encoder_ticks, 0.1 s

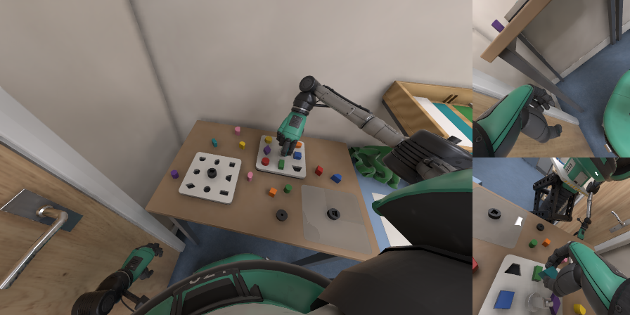R joints 52 54 -46 76 98 -108 -115, 429 -332 908, 1 0 -100, -69 72 -1, 17, tips 15 31 123, 23 60 124, 6 66 125, -10 43 56, -22 42 51. L joints -36 32 -7 108 34 -27 -20, 245 238 644, 0 1 -100, -88 47 1, 40, tips 15 -19 125, 21 -74 125, 4 -74 125, -12 -75 122, -27 -77 109. Torso joints 303. Base. Camera 105 -22 1352, 60 -19 -78, -28 -96 2
2636,2657,1519,2913,3163,815,737,17,15,31,123,23,60,124,6,66,125,-10,43,56,-22,42,51,1635,2414,1963,3278,2437,1739,1816,40,15,-19,125,21,-74,125,4,-74,125,-12,-75,122,-27,-77,109,303,0,0,2048

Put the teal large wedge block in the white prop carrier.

2647,2721,1429,2930,3165,797,559,2,15,44,119,23,58,124,6,55,121,-10,43,56,-21,42,51,1635,2414,1963,3278,2436,1738,1816,40,15,-19,124,21,-75,125,4,-75,125,-12,-75,122,-27,-77,109,302,0,0,2048
